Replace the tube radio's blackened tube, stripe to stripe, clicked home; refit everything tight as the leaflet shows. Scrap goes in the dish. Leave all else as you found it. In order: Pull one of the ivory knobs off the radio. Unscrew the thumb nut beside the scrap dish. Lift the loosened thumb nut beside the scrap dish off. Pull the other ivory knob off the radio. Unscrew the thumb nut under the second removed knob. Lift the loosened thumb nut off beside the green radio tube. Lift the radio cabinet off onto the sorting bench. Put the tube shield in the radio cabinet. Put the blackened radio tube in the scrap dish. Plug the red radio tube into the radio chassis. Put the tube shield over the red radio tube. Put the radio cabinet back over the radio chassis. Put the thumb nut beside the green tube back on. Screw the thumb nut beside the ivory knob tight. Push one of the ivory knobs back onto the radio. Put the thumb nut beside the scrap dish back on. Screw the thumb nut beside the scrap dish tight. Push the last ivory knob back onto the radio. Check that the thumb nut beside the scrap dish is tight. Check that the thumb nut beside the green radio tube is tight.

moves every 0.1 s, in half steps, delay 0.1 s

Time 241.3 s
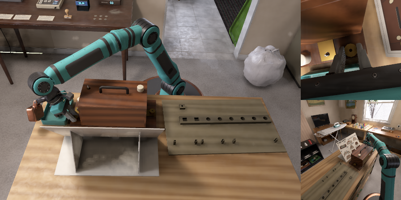C546 R423729436545589499499500400025

R460478577
R464488572
R475492551
hold
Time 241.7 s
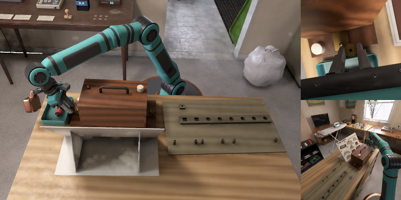C546 R418725446545589499499499400025

hold
hold
hold
hold
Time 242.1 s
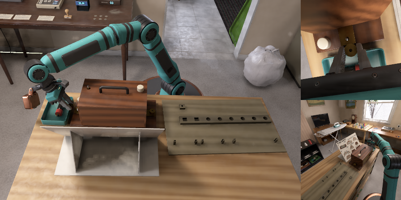C546 R417724449545589499499500400025

R518498507
R533498511
R544500512
R543500511
R530504507
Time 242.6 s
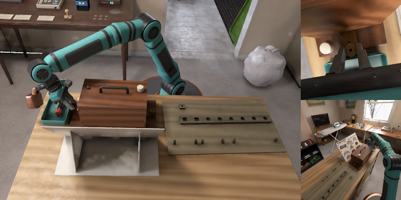C546 R421725450545589499499500400025

R518508504
R508512504
R505514504
R502510503
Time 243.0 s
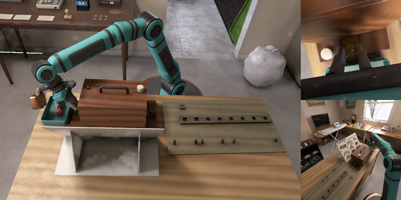C546 R423726451545589499499500400025

hold
hold
hold
hold
R502498503500470500500
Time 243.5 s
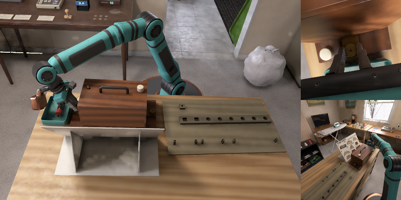C546 R424728451545589499499500400025

R502498503500438500500
R502500503500400500500
R502500503502382499500
R501500504502392499500
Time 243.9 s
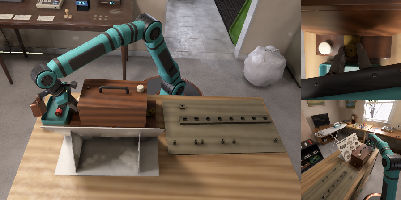C546 R424728451541589517538500408025

R502502503502424499500
R501502502500492500500
R501500502500558500500
R503498500498616501500
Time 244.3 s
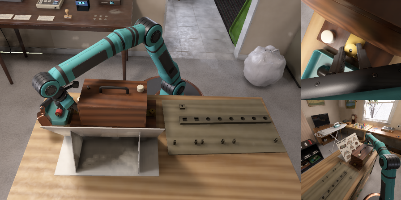C546 R424729451537589526556500417025

R502496499500648500500
R502496499500662500500
R499496498500666500500
R499496498502652499500
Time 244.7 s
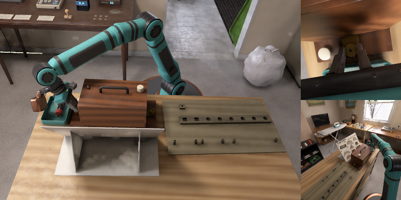C546 R424729451544589491481499402025

R498496501500630497500
R498496501500590497500
R500496503500544497514
R502496503500484497512
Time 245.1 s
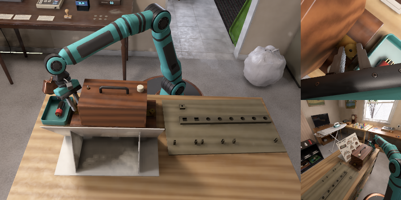C546 R423729450533589469432500427038

R504496505500430500500
R504496505500384500500
R504498505500354500500
R502498506502340499500
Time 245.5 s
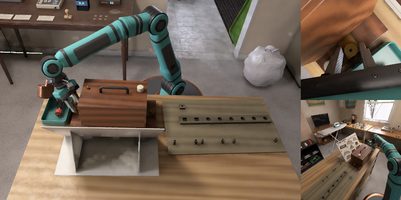C546 R423729451542590487471500404037

R502496506502334499500
R502494506502342499500
R502494506500358497500
R501494504500400497500
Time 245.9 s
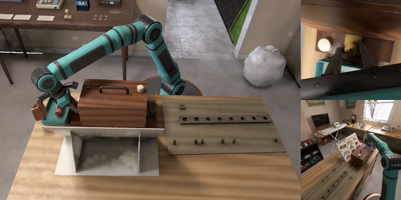C546 R423729451540590519543500410037

R500496503500450497482
R501498502502518499500
R501498502500576500500
R503498500500622500500
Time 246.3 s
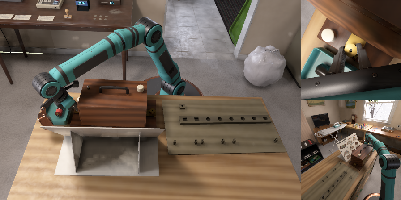C546 R424729451537589526559500419026

R503498500500650500500
R502498499502662499492
R500498500502666499500
R500498500502658499500
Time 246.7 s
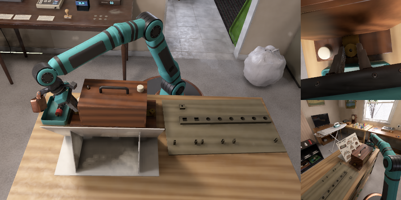C546 R424729451545589497495499400025

R498498501503642498500
R500498503503602498500
R500498503502554496514
R502498503503486498512
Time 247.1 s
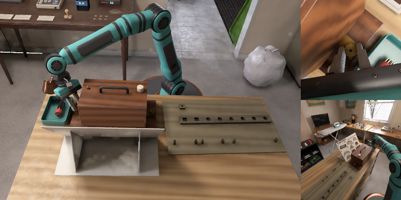C546 R424729450532589468431499428036

R502496503502426499500
R504496505500378500500
R504496505500352500500
R503496508502338499500
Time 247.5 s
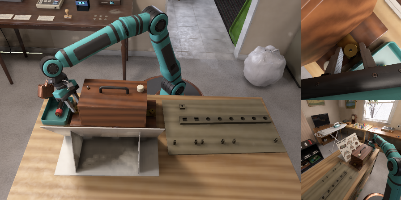C546 R423729451542590487471500404037

R502496506502334499500
R502496506500342497500
R501496504500360497500
R501494504500400497500
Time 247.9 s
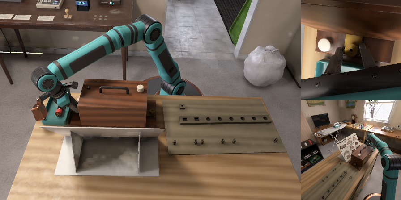C546 R424729451538590522551500414037

R500496503502448499482
R501496502502516499500
R501498502500576500500
R503498500500622500500
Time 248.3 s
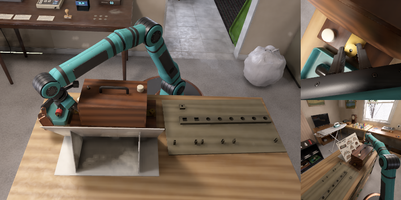C546 R424729451536589527559500420026

R502498499500650500492
R502498499502662499500
R500498500502666499500
R500498500502656499500
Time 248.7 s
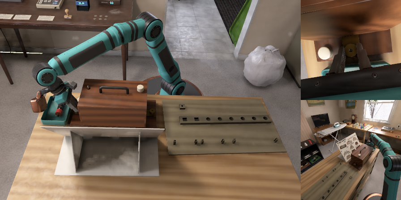C546 R424729451545589497495499400025

R498496501502638499500
R500496503503596498500
R500496503503556498514
R500496503502524499513
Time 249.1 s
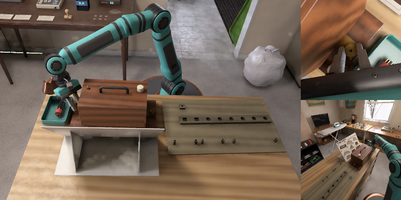C546 R424729450532589469432499427025

hold
R502496503
hold
hold
hold
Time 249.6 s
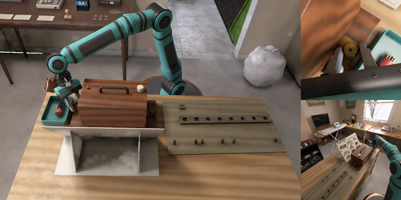C546 R423729450531589468429500430038

R503498500500462500503
R504498502500420500500
R504500502500378500496
R502498503502352499500
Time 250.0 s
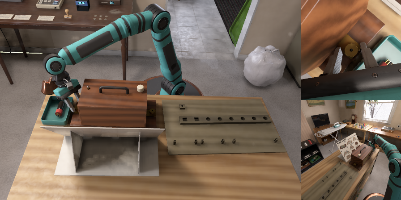C546 R424729450539590479453499412037

R502496506502340499500
R502496506500336497500
R502496506500342497500
R501496504500358497500
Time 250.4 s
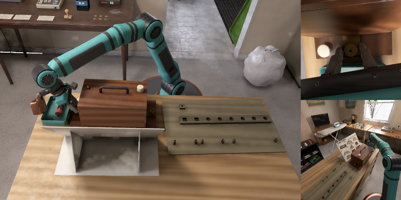C546 R424729451543590510524500403037

R501494504502400499500
R500496503502450499482
R502496503502518499500
R501498502500576500500
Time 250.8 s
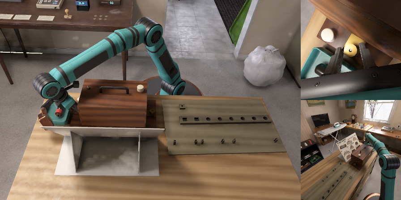C546 R424729451534589530567500426037

R503496500500622500500
R502496499500648500500
R503496498499662498500
R502496499500664500500
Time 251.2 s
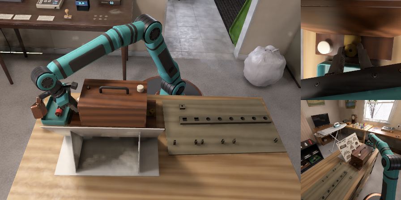C546 R424729451544589507516500401027

R502496499502656499500
R500494500502640499500
R500494500502600499500
R501494502502550499514
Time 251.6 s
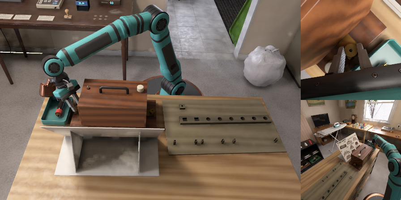C546 R424729450534589470435499424027

R502494503502482499510
R502494503502424499500
R504498505502376499500
R502498506500350500500
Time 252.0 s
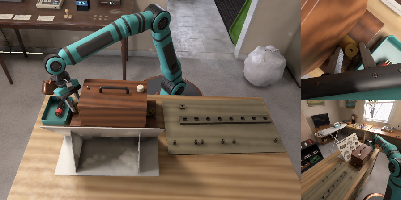C546 R424729450537589475445500417037

R503498508500338497500
R502496506500334497500
R502496506500342497500
R501496504500358497500
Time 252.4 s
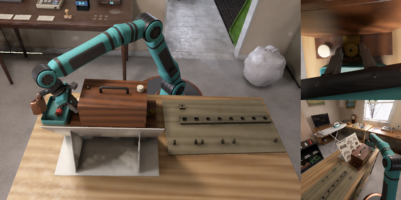C546 R424729451542590515534500406037

R501494504502400499500
R500496503502450499482
R501496502502518499500
R501498502500576500500
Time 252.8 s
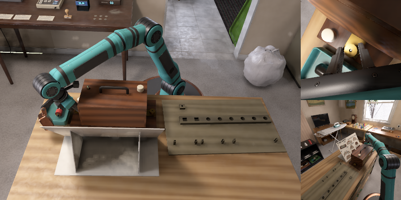C546 R424729451534589531567500426027

R503498500500622500500
R502498499500648500500
R502498499500662500500
R502498499502666499490
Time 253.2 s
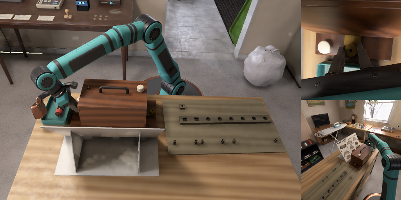C546 R424729451545589507517499401027

R502498499502658499500
R500496500503642498500
R500496500503602498500
R501496502503554498514
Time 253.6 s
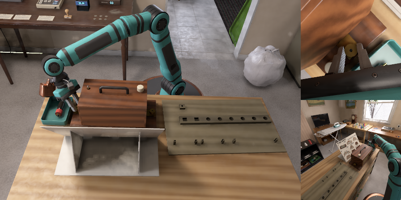C546 R424729450534589470436499424027

R502496503502484499510
R504496505502426499500
R504498505502378499500
R502498506502352499500
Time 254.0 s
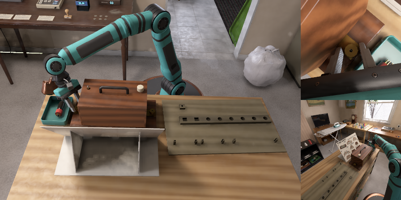C546 R424729450539590478452499412037

R502498506502338499500
R502496506500334497500
R502496506500342497500
R501494504500358497500
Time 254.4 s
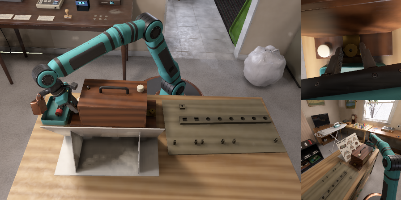C546 R424729451542590515534500406037

R501494504502400499500
R500496503502448499482
R502496503502516499500
R501498502500576500500
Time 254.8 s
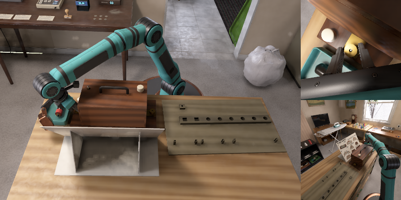C546 R424729451533589531569500427028

R503498500500624500500
R502498499500650500500
R502498499500662500500
R502498499502666499490
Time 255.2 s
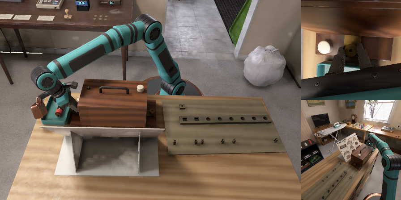C546 R424729451544589507517499401027

R500496500502656499500
R500496500503638498500
R500496500502596499500
R500496503502556499514
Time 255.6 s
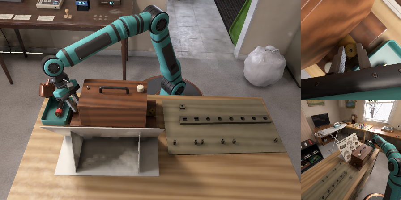C546 R424729450536589473442499419026

R501496502502524499513
hold
R502496503
hold
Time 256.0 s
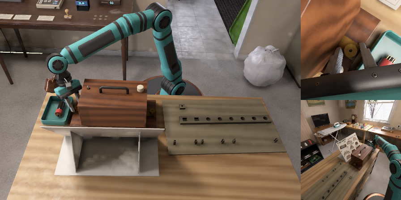C546 R423729450532589468429500430039

hold
hold
R502498503500462500503
R502498503500420500500
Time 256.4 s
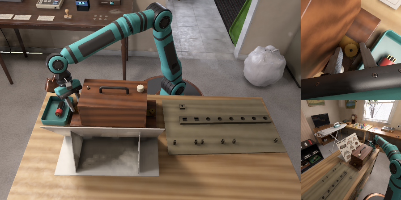C546 R424729450532589469431500428042

R502500503500378500496
R502500503500352500500
R502498506500340497500
R502496506500336497500
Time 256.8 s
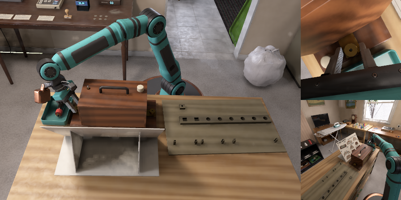C546 R424730451544590496492500400038

R502496506500342497500
R501494504502358499500
R501494504502400499500
R500496503502450499482
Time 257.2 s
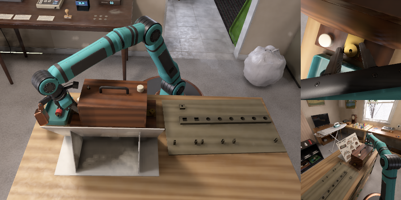C546 R424729451535590528563500422038

R501498502502518499500
R501498502500576500500
R503498500500622500500
R502498499500648500500
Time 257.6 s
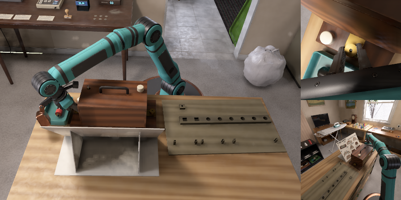C546 R424729451538589524553500415026

R502498499500662500492
R502498499502666499500
R502498499502658499500
R500496500502642499500
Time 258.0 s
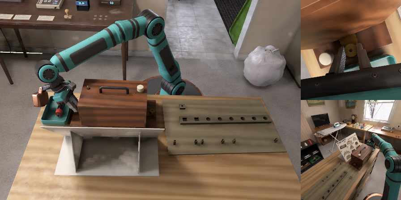C546 R424729450542589483464499407025

R500496500502600499500
R501496502500552497514
R502496503502484499512
R502496503502426499500
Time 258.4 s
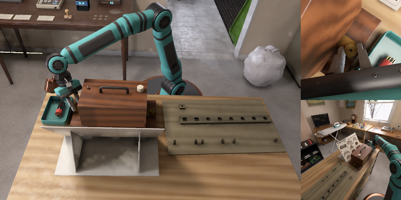C546 R424729450532589468431499428037

R504498505502378499500
R502498506502352499500
R503498508502338499500
R502496506500334497500
